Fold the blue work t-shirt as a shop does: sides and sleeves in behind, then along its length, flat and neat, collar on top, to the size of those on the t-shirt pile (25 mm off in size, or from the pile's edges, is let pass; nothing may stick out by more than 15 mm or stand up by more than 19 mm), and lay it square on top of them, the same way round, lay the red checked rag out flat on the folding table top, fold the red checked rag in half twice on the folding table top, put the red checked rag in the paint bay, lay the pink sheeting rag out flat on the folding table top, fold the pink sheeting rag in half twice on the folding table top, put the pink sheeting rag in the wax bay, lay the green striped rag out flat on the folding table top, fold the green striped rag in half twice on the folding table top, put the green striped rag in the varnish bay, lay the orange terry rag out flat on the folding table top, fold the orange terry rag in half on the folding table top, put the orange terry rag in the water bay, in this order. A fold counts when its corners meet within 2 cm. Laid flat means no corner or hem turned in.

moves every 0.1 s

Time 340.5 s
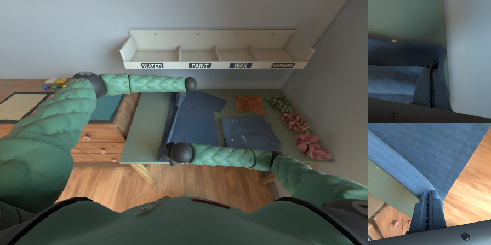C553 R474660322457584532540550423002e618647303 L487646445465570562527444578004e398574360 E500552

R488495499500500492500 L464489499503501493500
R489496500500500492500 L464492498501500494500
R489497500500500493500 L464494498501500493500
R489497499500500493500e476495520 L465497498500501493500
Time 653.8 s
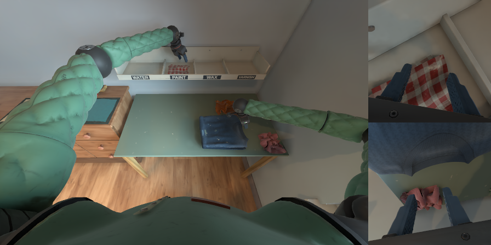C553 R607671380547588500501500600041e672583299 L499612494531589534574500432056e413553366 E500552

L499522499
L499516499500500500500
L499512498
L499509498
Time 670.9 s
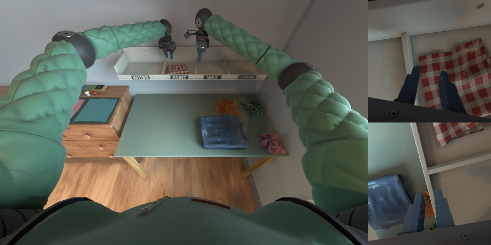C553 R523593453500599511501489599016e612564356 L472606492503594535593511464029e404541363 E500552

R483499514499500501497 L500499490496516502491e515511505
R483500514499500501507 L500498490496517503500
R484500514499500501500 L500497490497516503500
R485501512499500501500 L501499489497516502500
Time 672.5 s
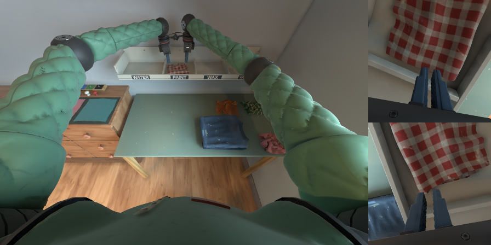C553 R503604472495600501501499600012e578563365 L472608476509599505518504402007e402544362 E500552

R498511501499500501496 L501500490496516503500
R499509500 L501499492497513503500
R500506499 L501499494498509502500
R501502498500500501500
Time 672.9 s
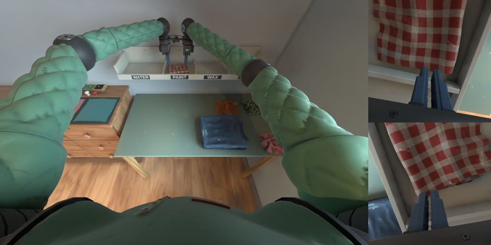C553 R502609473494600500501500600006e576565365 L472608474507600500500500400007e403543363 E500552

R501499498 L501498497500501500500
R501498498500500500500 L500498498
hold
hold
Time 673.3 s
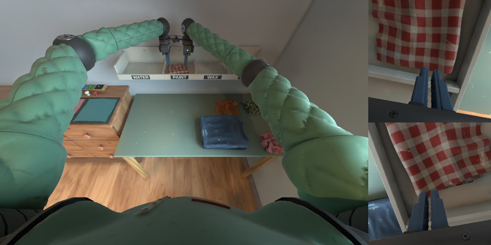C553 R502609473494600500501500600006e576565365 L472608474507600500500500400007e403544363 E500552

hold
R501500497500499500506 L502500495501499500505
R501502494501497500519 L503502490501498500516
R501504492502496500500 L504505486501496501500
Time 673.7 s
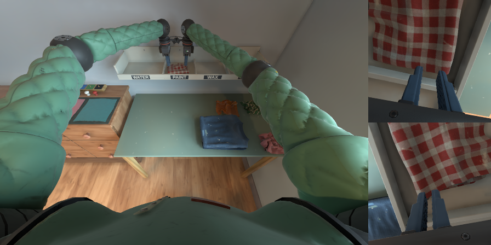C553 R502610472494600500498499600020e577566365 L473610471507600501502501400023e401544362 E500552

R501506491502495501528 L504507484502495501512
R500507492502495501500e493504500 L504508486502495500500
R500507494502495500505 L503508489502495500504
R501507496501496500500 L502509493501496500500
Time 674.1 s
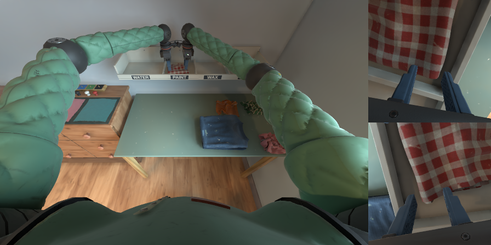C553 R502613469494600503491497599042e581568364 L474614466506600505510504401039e395545361 E500552

R500509497500497500500 L501510496501497500500e513509505
R500510498e483505501 L501511498
R500510497 L501509498e515513505
R501508498501500501500 L502508497
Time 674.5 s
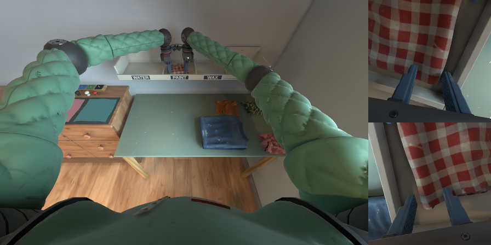C553 R502619469494600503489496599042e582571363 L474620466506600505512505401039e395546360 E500552

R501512497 L502512496
R502508498 L501507499
R501505499 L501505499
R501504499 L501504498
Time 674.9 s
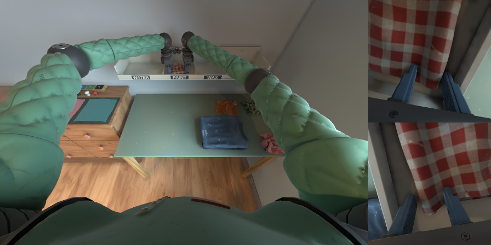C553 R502623469493600503489496599042e582573363 L474624466506600505512505401039e395549360 E500552

R500504498 L501504498
R501502498 L501502498
R501501498 L501500498
L501500499
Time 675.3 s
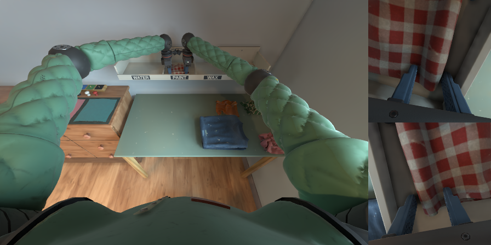C553 R502624469493600504489496599042e582574363 L474625466506600506512505401039e395550360 E500552

hold
hold
hold
R500500501499500500492 L500500500500500500493
R500500502499500500485 L500500501500500500486
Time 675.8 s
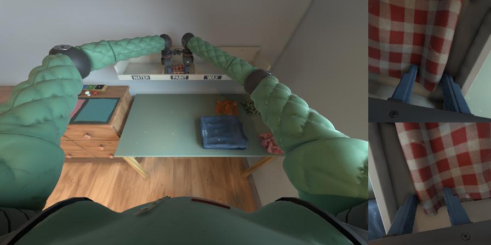C553 R502624470493600503489496599042e581574363 L474625466506600506512505401039e395551361 E500552

R500500503 L500500503
R501500503500500500490 L500500503499500500490
R501500502500500500490 L500500503499500500490
R501500502500500500490 L500501502500500500493
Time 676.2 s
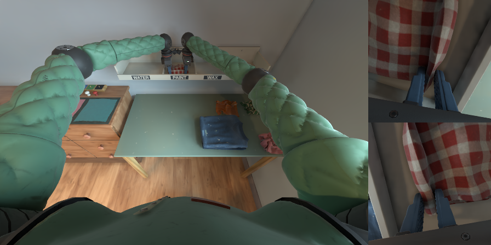C553 R502624471493600503489496599019e579573364 L474625468506600505512504401016e397551361 E500552

R501500503500500500491 L500501503
R501500503500500500493 L499501503500500500495
R500500503 L500501503
R501500503500500500493 L500500503
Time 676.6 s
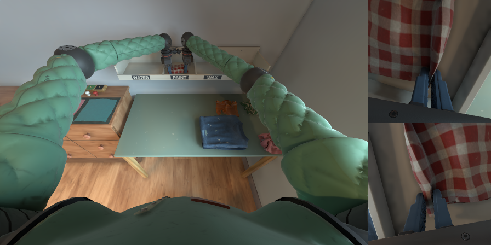C553 R501624473493600503488496599013e577573364 L473625470506600505512504401007e398551362 E500552

R501500502500500500494 L500500502
R502500501500500500494 L500500501
R502500500500500500494
hold
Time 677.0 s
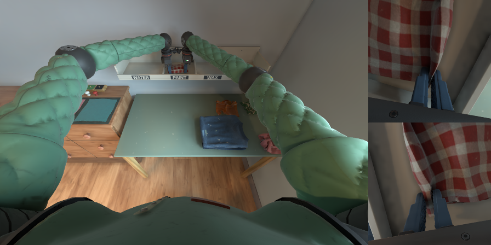C553 R501624474493600503488496599013e575572365 L473625470506600505512504401007e399551362 E500552

hold
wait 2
R502496500502501500500 L500496501502500501500
R502491501504501501500 L500491503505500501500
R503485503507501501500 L501484504508501501490e507496503
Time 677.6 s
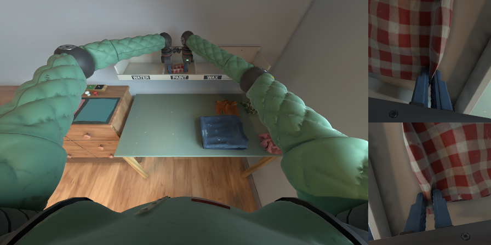C553 R501623475493600506489493599012e577572364 L473624471505600508512508401006e398550361 E500552

R503480504510501501500 L501478505509501501500e505493501
R502478504510501501500 L501475506510501501500e506495502
R503478506509501501500 L502475507510501501500e508495503
R502480508509501501500 L502478509509502501500
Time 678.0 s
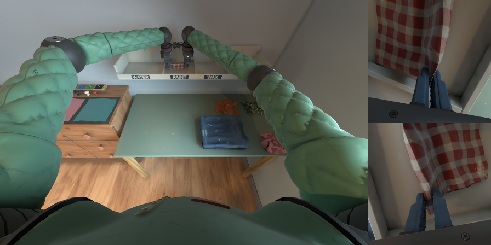C553 R502614477492598520491479597012e584570363 L474614474504597522510522403005e394543360 E500552

R503480509509502501500 L503479512509502501500
R503481510509502501500 L503482513509502501500
R502480510509502501500 L504481513509502501500
R502480510509502501500 L504480512509502500500
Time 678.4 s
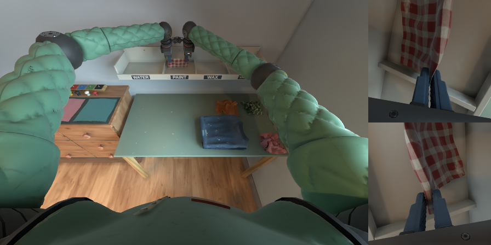C553 R503606482491594534494466594012e587567363 L474606480504594535506535406005e394540360 E500552

R503480510508502501500e490493503 L504481511509502500500
R504481511508502501500e490492503 L504481511508502501500
R504481512508502501500 L503480511508501501500
R504482512507501500500 L503481512508501500500
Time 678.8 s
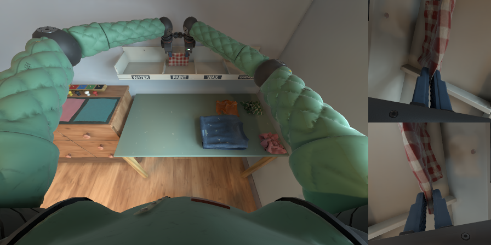C553 R504598488491589545497455589012e589564363 L476598486504589546504546411005e394537360 E500552

R503481512507501500500 L503483513507502500500e518501506
R502481512507502500500 L503482515507502500500
R502482512507502500500 L502481515507502500500
R502482512507502500500 L502482515507501500500
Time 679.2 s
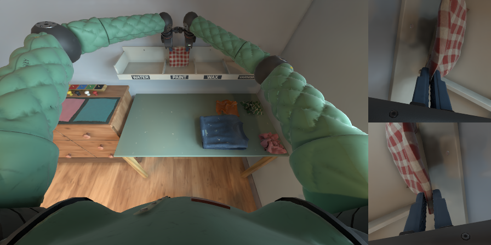C553 R505591494493584554499446584012e588561364 L477591493506584554501554416005e396534360 E500552

R502483512507502501500 L503483514507501500500
R502486510506501501500 L503486511506501501500
R502490507504501500500 L502490508504501501500
R502494503 L502494503502501500500
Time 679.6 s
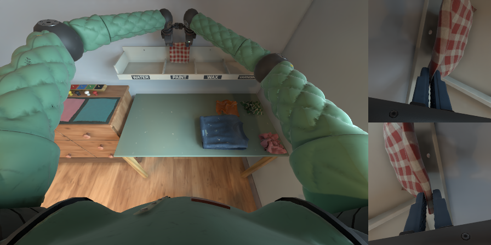C553 R505586499494579560501439580012e587559364 L477586499506579561500561421005e399533361 E500552

R501497500501500500500
hold
hold
hold
